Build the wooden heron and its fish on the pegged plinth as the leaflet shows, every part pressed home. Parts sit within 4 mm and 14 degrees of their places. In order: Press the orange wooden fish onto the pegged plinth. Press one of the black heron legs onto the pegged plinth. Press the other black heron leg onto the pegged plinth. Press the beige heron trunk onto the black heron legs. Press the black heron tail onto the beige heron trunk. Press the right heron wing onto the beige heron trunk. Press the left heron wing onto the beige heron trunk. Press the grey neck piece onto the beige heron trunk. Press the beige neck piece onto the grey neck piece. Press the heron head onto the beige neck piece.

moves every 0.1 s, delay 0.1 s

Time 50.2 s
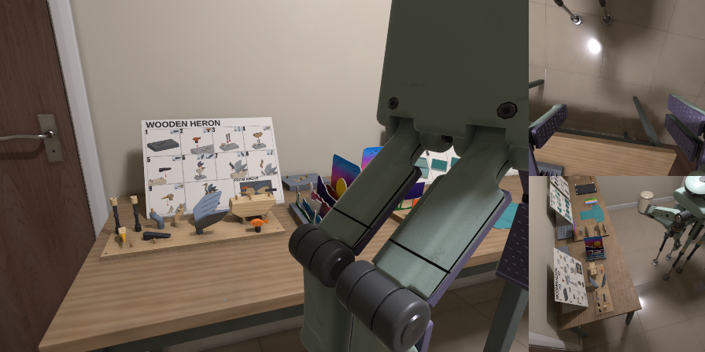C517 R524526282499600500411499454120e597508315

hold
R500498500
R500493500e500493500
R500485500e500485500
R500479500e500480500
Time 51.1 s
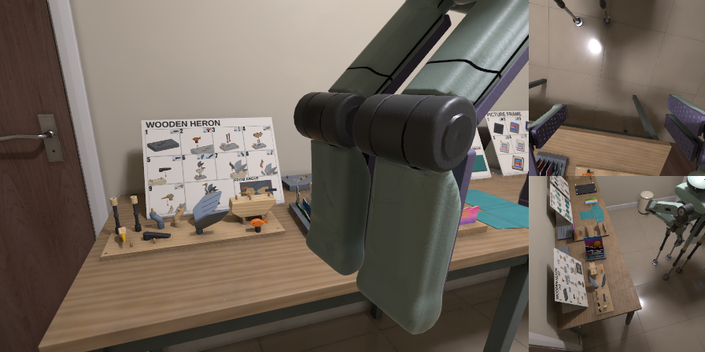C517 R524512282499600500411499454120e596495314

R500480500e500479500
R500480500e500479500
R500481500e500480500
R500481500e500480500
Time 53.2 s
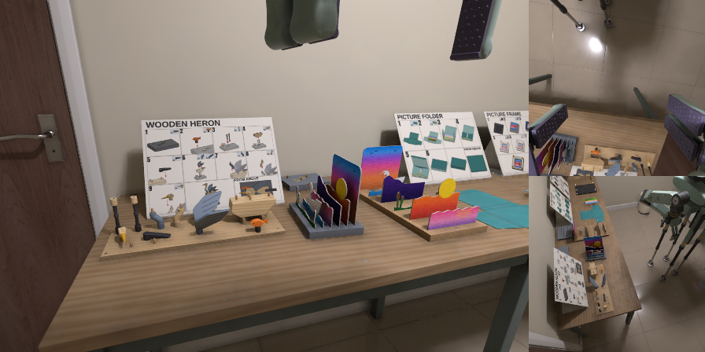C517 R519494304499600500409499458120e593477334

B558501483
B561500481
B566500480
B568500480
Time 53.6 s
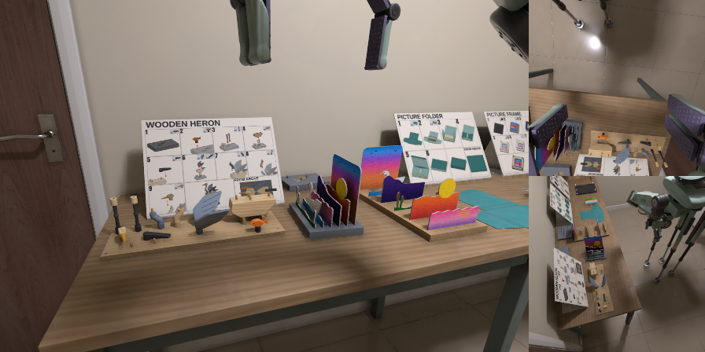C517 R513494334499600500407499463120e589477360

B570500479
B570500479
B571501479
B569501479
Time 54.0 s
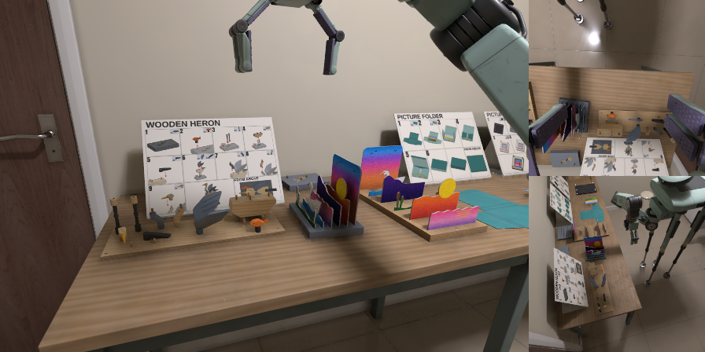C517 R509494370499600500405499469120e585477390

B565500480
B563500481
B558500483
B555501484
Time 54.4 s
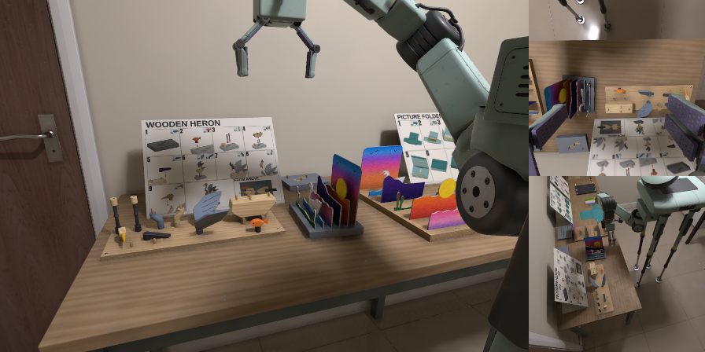C517 R507494401499600500403499475120e585477417

B549501485
B542501487
B534500490
B527500492
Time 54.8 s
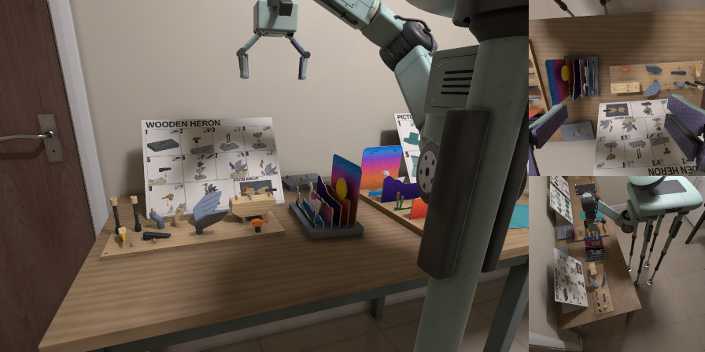C517 R506494423499600500402499479120e585477436

B519500494
B511500497
hold
hold
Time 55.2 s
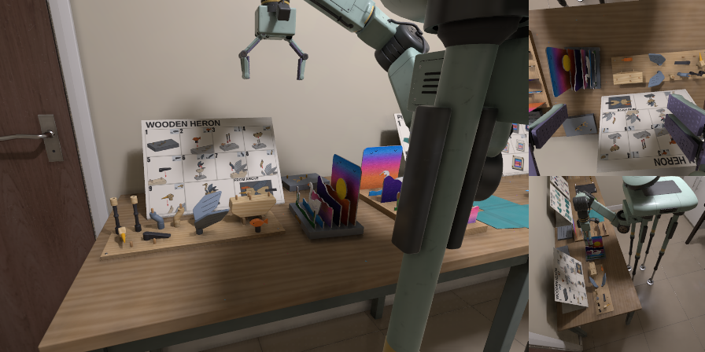C517 R506494430499600500402499480120e585477442

R499509496500502500500 B500500500
R498520494500504500460
R497529493499508501460
R496534490499514501460e505513509
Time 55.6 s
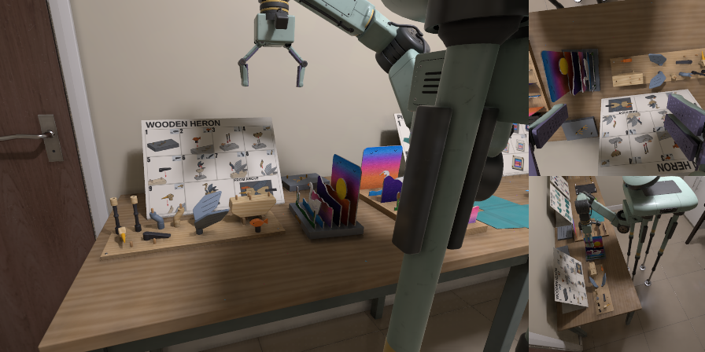C517 R505502427499600500401499486115e587479443

R496539488499522502460e505517511
R495545488498530503460e505520512
R495548488497534503460e505523513
R496548488497534503460e501527514
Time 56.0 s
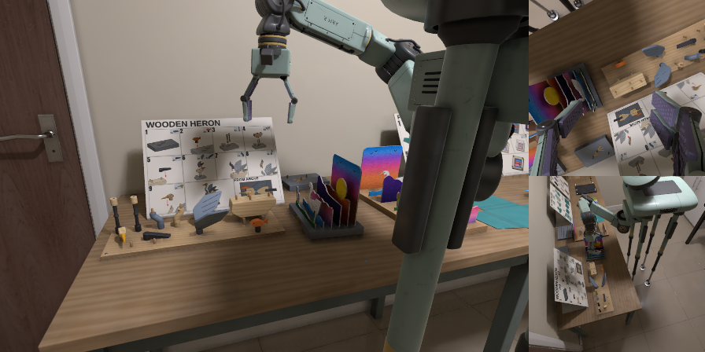C517 R503521422495600499404496528081e588487448

R496547488497534502460e502523512
R496548489496535502460e501524511
R496549488495536503468e503520509
R496550488495535503500e505512504
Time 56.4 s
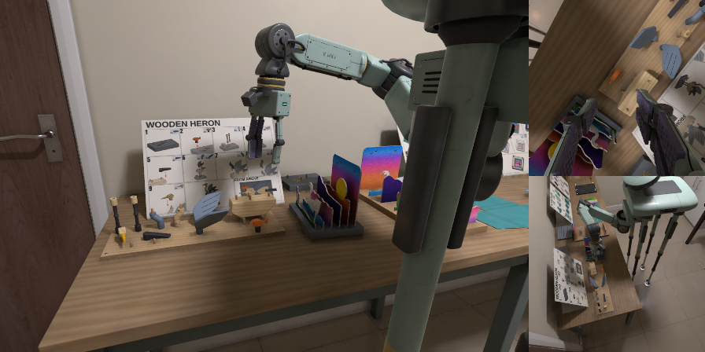C517 R501543417491600497432496573044e589497453

R497548489496532502500e505506501
R499545491496529502500e503506501
R498541495496521501500
R498533499498511501500
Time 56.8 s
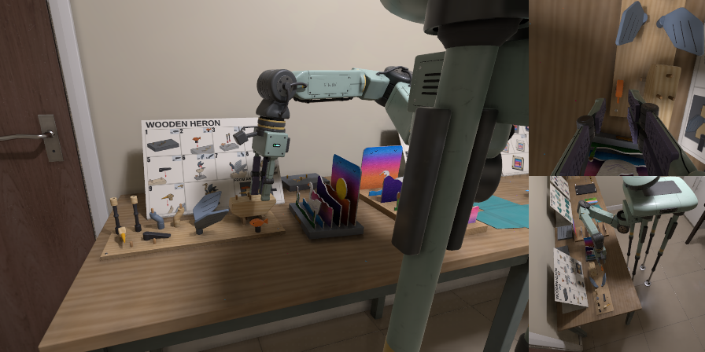C517 R500563413487599496467500594030e590500454

R498524500499505501500
R498515500
R499507500
hold
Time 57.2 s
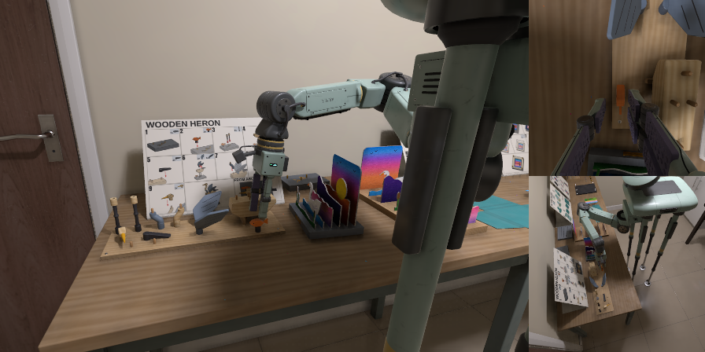C517 R499570413487599495471500596030e589502455

hold
R498505502
R497511504
R497515504500500499500
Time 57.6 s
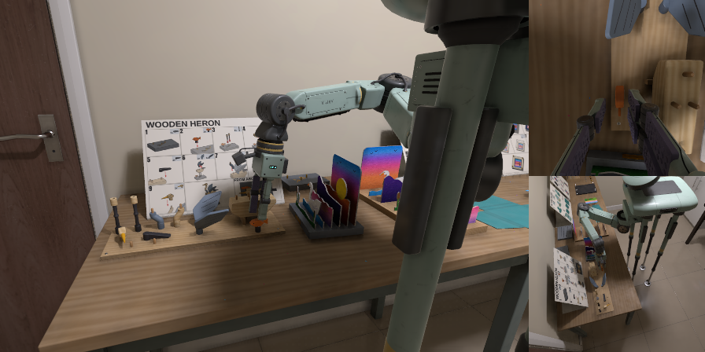C517 R499573414487599495471500596030e588503455

R498516502
R498514500
R498509500
R499505500
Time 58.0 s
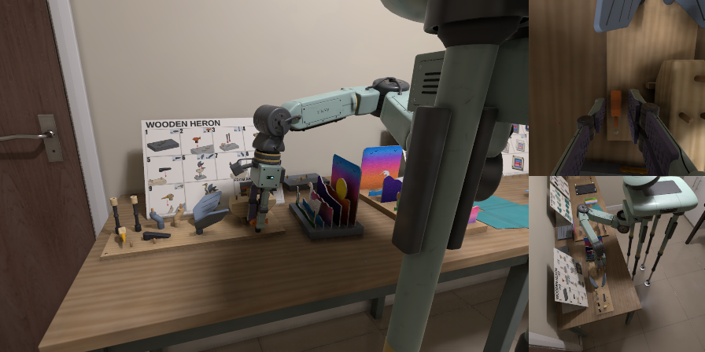C517 R498579415487599495471501596030e586506456

hold
hold
R501499500500500500470
hold
R500500500
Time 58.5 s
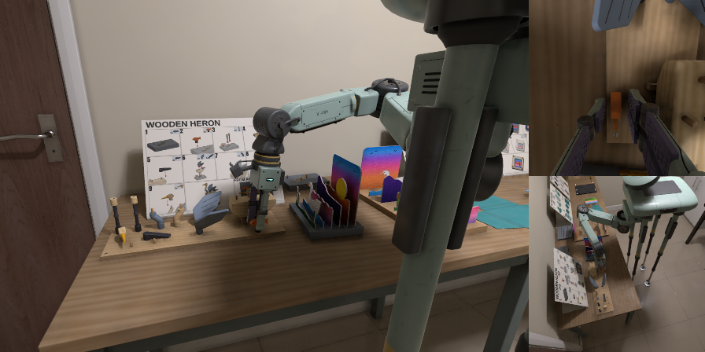C517 R498579415487599495471501596028e586506456

hold
hold
hold
hold
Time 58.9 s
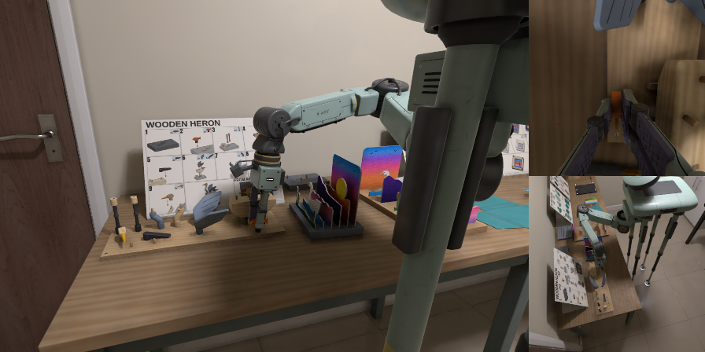C517 R498579414487599495471501596013e586506456

hold
hold
hold
R500492501
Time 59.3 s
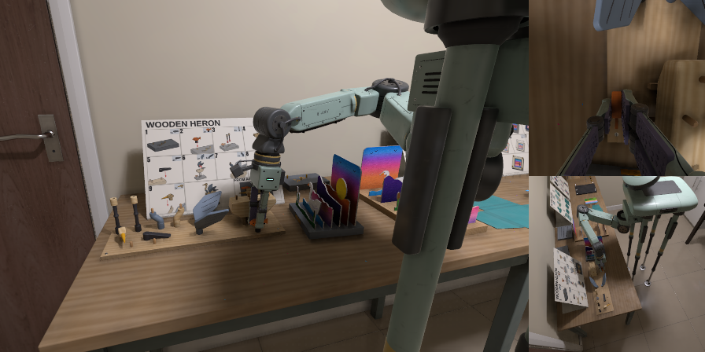C517 R498579414487599495471501596012e586506456

R499482502
R498471505
R498464510
R500461520
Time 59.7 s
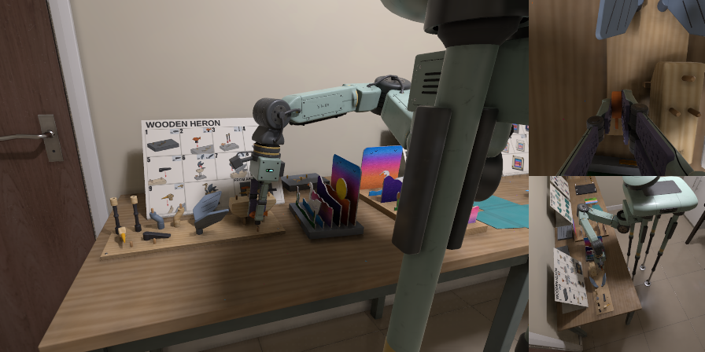C517 R497570416487599496471500596012e588501454

R503462529500500500500
R506464537
R509467542500499500500
R513471545
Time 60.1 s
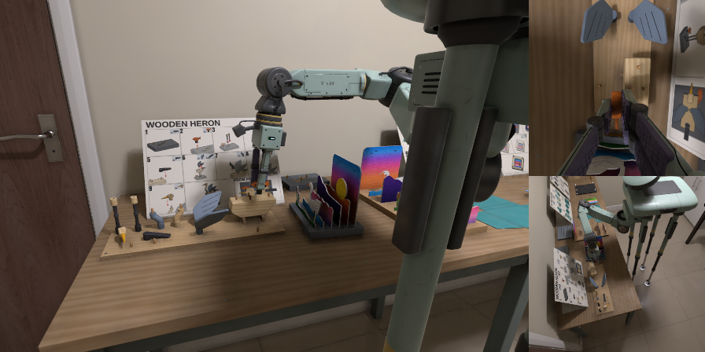C517 R499553429487599496471500596012e596499452

R516475547
R518478546500499499500
R520480546
R521485546501499500500
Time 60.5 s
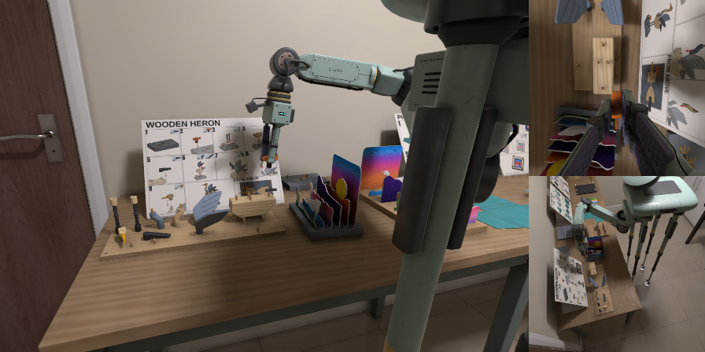C517 R507542449487599495469501595012e605500450

R523489548
R524493549
R524496551501499499500
R521501551
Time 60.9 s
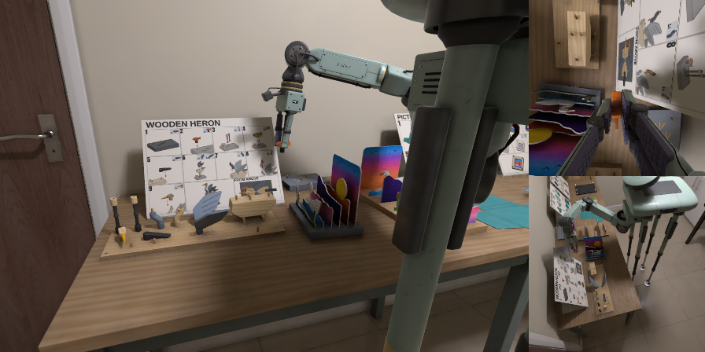C517 R518538470487599495468500595012e610502449

R519506550501499500500
R517513549
R514520548501499500500
R508529544
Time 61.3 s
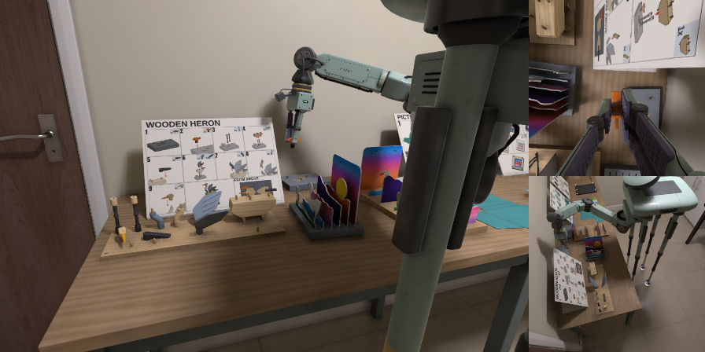C517 R527541492487599495467501594012e609507451

R502535538501499500500
R495540531
R490543525
R487540518
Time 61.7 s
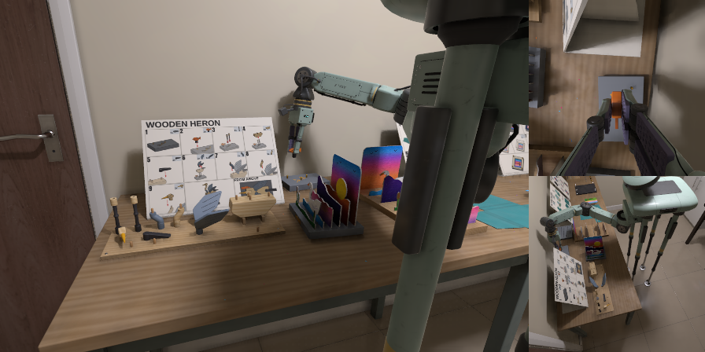C517 R528557507487599494465501594012e604516455

R487532511501500500500
R491522506
R495516503
R498508501
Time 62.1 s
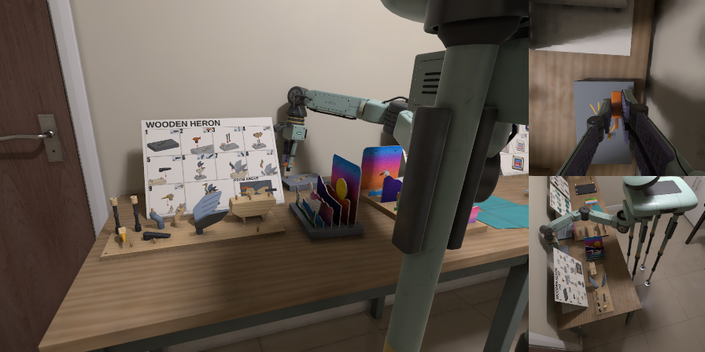C517 R524569512487599495465500594012e600521457

hold
hold
hold
R500500499
R501500498
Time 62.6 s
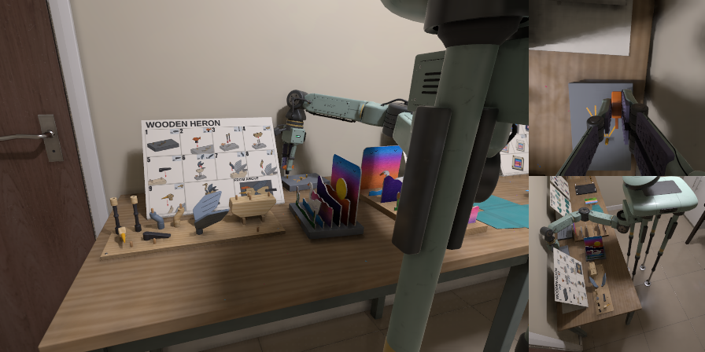C517 R524570512487599495465500594012e600521457

R501501498
R500503499
R499506500
R499508500
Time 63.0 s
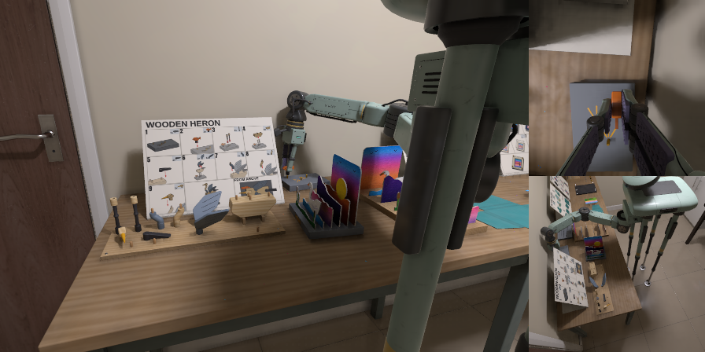C517 R524572512487599495465500594012e601522457

R500506500
hold
hold
hold
R500505500
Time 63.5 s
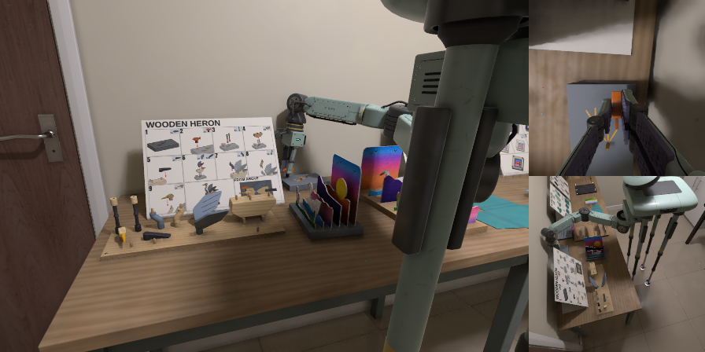C517 R524573512487599495465500594012e601522457

R500510500
R500509500
hold
R500503500
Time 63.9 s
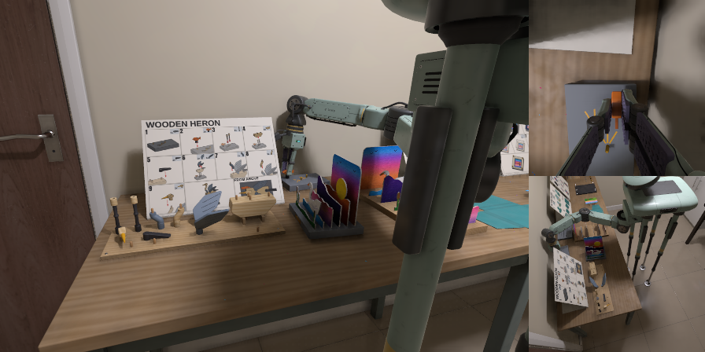C517 R524575512487599495465500594012e601523457

R500500500
R500499500
hold
hold
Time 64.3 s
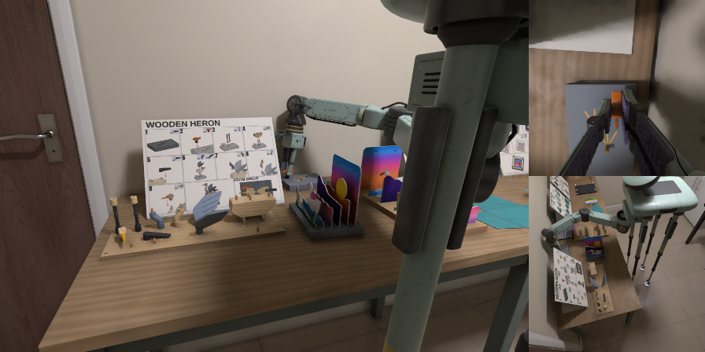C517 R524575512487599495465500594012e601523457

R500500500500500500515
R500501500
hold
hold
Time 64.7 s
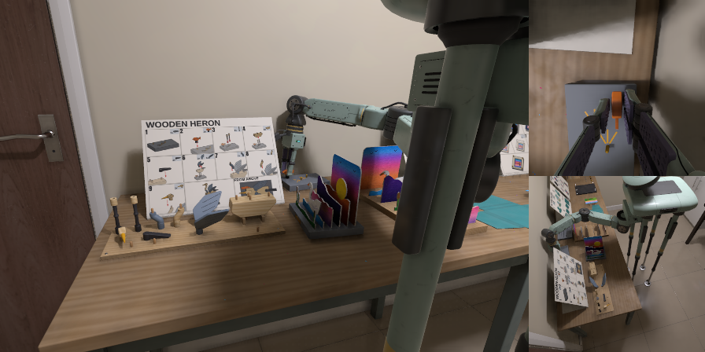C517 R524575512487599495465500594027e601523457

hold
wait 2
R501492500
R503483500500500500504
R508475497
